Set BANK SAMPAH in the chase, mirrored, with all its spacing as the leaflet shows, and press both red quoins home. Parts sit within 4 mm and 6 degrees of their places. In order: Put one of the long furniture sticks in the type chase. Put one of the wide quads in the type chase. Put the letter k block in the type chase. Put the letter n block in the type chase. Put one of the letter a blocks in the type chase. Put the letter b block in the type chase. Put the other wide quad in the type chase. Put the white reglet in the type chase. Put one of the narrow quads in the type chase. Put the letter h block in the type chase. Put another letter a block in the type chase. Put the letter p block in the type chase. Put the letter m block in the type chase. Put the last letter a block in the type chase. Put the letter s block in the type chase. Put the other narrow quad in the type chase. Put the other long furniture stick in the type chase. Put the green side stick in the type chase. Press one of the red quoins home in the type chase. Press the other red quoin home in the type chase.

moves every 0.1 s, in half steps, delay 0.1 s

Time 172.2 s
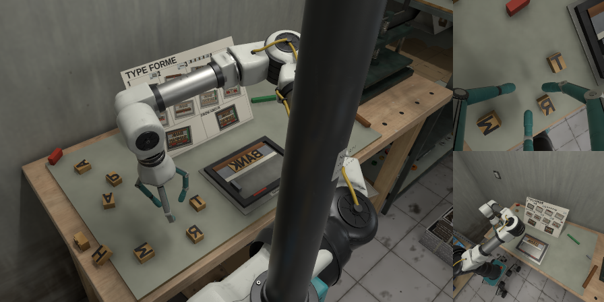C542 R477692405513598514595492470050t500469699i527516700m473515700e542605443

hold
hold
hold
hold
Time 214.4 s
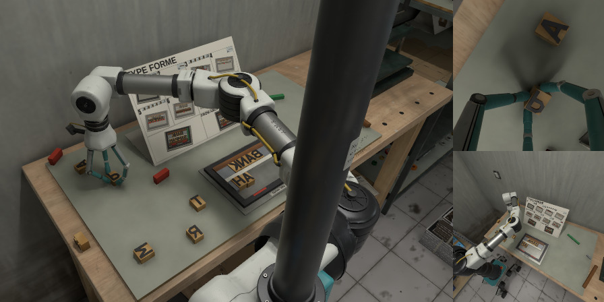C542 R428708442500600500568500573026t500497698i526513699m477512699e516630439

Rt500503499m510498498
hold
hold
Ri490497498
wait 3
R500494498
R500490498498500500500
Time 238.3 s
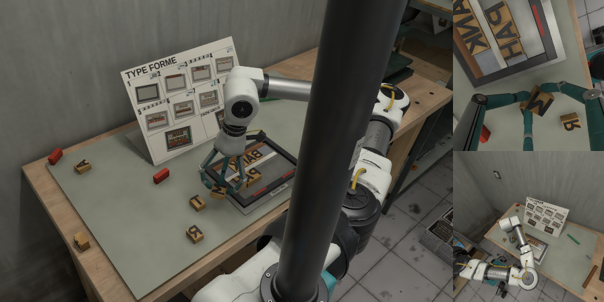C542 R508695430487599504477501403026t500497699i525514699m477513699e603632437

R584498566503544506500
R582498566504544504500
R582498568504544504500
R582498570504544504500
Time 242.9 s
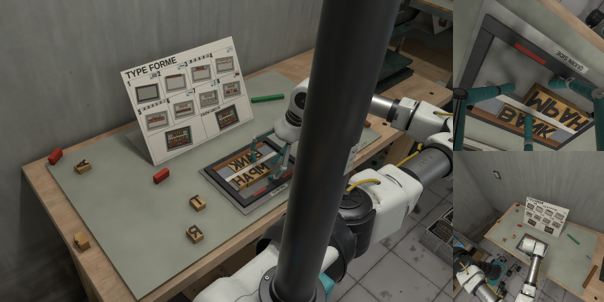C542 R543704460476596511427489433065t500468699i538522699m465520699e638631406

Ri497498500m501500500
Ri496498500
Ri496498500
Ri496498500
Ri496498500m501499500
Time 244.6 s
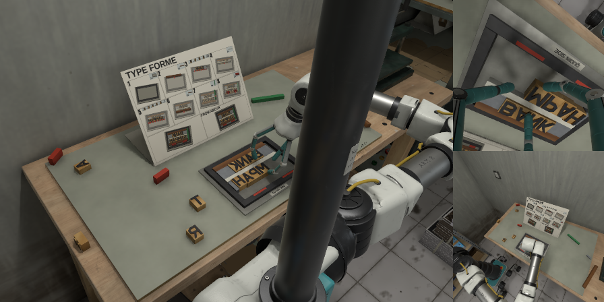C542 R542700460476596511428490432058t500467699i529517700m467519699e637631407

R404472469497476490500t500506499i492495498m508495499
R393488466497474490500t500499500i501500500m502499500
R389494463497472488500i504502501
R389494461499474488500i505503501
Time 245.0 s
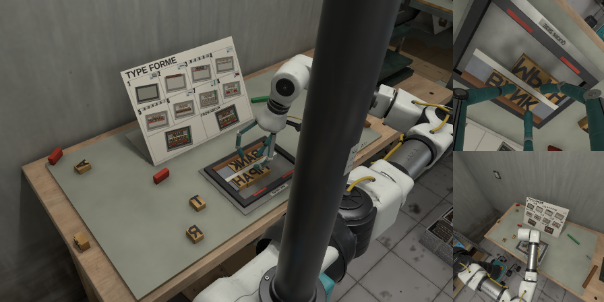C542 R529694456480598507436493424047t500470699i525514698m472516699e627633420

R389492459499472488500
R389494461501474490500e389508574
R387496461501472490500t500499500i501501500
R387496461501472490500
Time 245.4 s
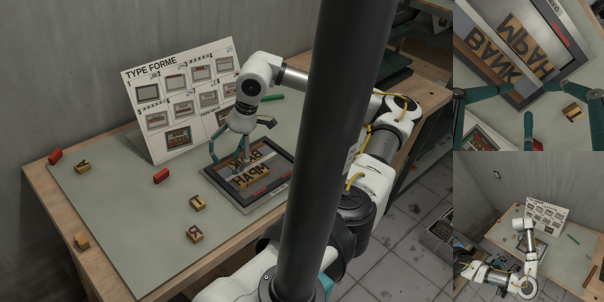C542 R511694449486599504448496415055t500466699i529517699m470517699e608636435

R387494461501472488500
R387494461501472488500
R389494461503472488500t500499500m499501500
R389496461503472490500
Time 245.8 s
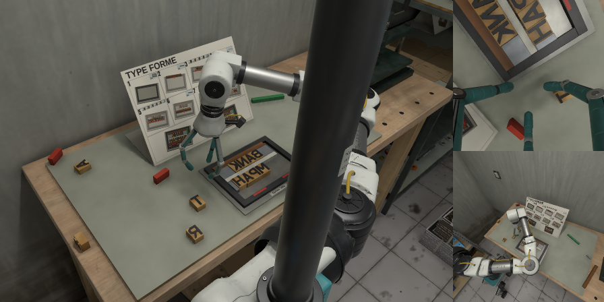C542 R492694443492600502462499407056t500466699i530518699m470517699e586636445

R391496462503472490500
R389496461503472490500
R389496461505472490500i501500500m499500500
R389494461505472490500
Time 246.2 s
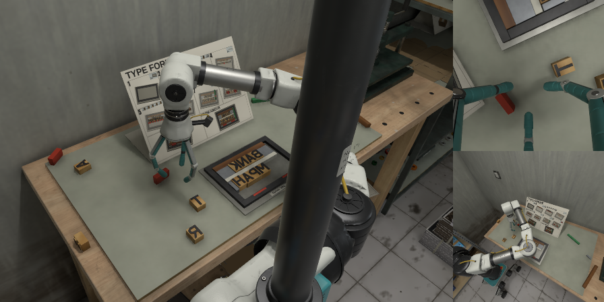C542 R474693437498600503478502402058t500465699i530518699m470518699e562636449

R389494463507472491500
R388496473507468493500
R387498483507464495500
R390498500506460497500
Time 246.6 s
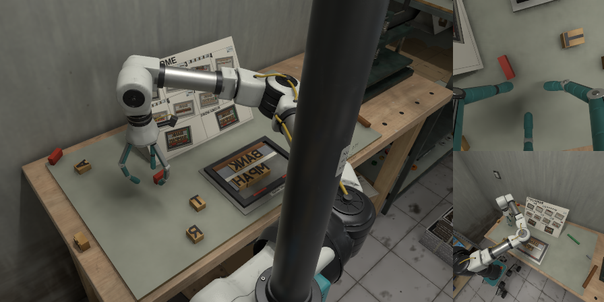C542 R456693432503600505495506400058t500465699i531518699m469518699e539634447

R394498514506458499500
R401500529506456503500
R408500540506456505500
R413502544503456506500
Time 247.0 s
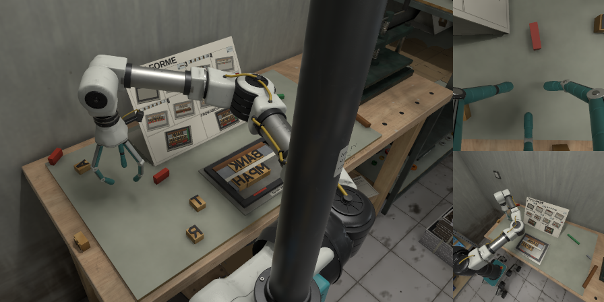C542 R438693434504600509519508402058t500465699i531518699m469518699e523632442

R415502546503456506500
R415502548503456508500
R417500550503456508500
R417500552503456508500
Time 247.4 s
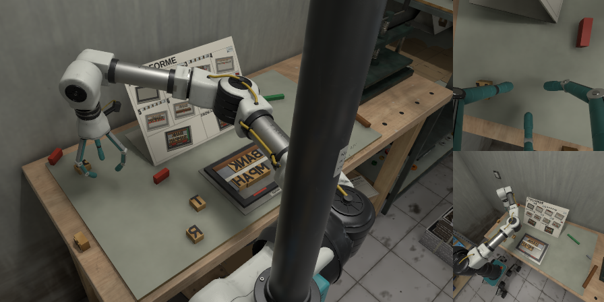C542 R423694442499599510543510410058t500465699i531518699m469518699e513632438

R419502551503456506500
R425502545503460506500
R436500538503466506500
R451498530501474506500
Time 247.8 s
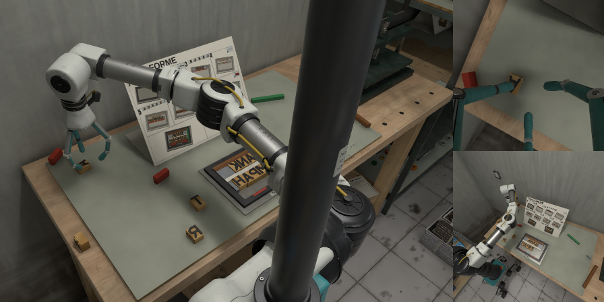C542 R409695451493599510563512423058t500465699i531518699m469518699e503631432

R464498521502480504500
R479498510
R490498503502494502500
hold
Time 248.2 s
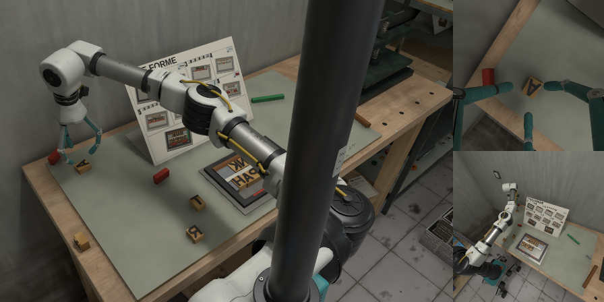C542 R402695455489599509572514432058t500465699i531518699m469518699e496631427

hold
hold
hold
hold
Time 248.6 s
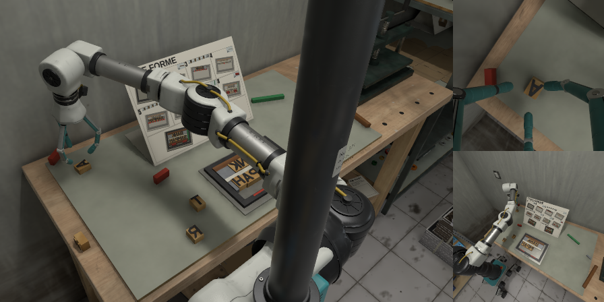C542 R402695455489599509573515433058t500465699i531518699m469518699e496631427

hold
R502498496
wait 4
R500504496
R498512500502498498500
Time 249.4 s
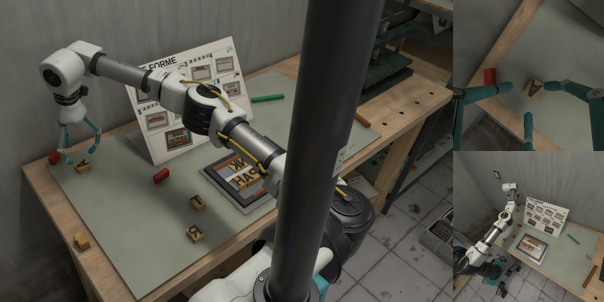C542 R402695455489599509573514433058t500465699i531518699m469518699e496631427

R496524502
R493532505
R495538506
R496540504500498500500
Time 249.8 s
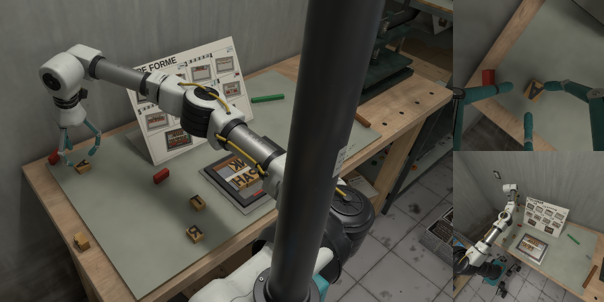C542 R401698456489599510573514433058t500465699i531518699m469518699e495633426

R498536500
R498532498
R500524498
R500516498
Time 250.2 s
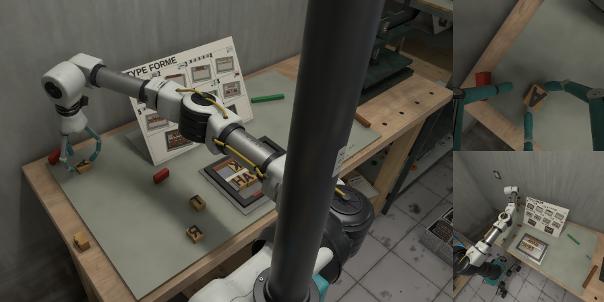C542 R401705457489599509574514434058t500465699i531518699m469518699e494636425

R500508498
hold
hold
hold
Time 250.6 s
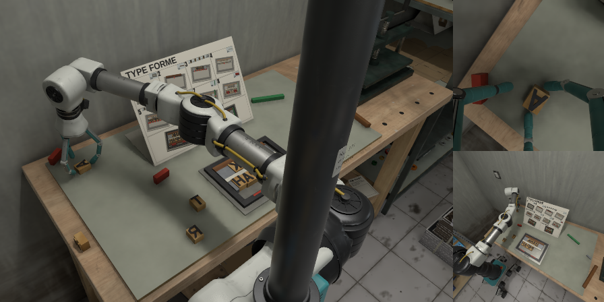C542 R401707457489599509574514434058t500465699i531518699m469518699e494637425

Rt500502500i498499500m502499500
Rt500504500i496498500m504498500
Ri496498500m504498500
Rt500504500i496498500m504498500
Rt500504500i496498500m504498500
Rt500504500i496498500m504498500
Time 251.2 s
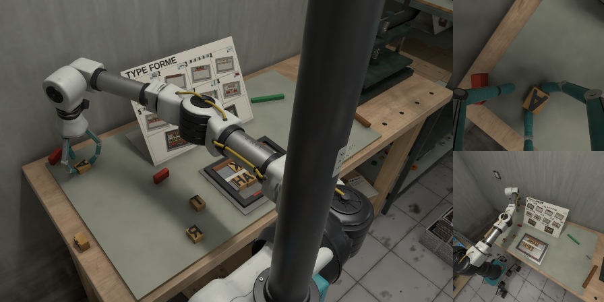C542 R401707457489599509574514434049t500469699i527515699m473515699e494637425

Rt500501500i497498499m503498499
Rt500504499i492496498m508496498
R500498496i492496498m508496498
Rt500505499i490496498m510496498
